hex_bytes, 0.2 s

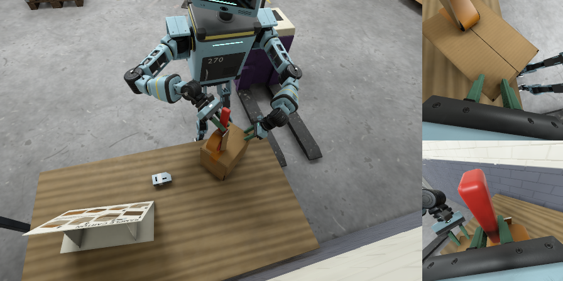R 99 716 526, 71 46 -54, -57 -8 -82, 22. L 240 911 617, -57 82 4, 8 0 100, 35. Base. Camera 1115, 5 84 53, 100 -5 0

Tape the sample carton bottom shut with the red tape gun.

8156FA7F17BA811783FFF8048007F7800800800AD6800800800
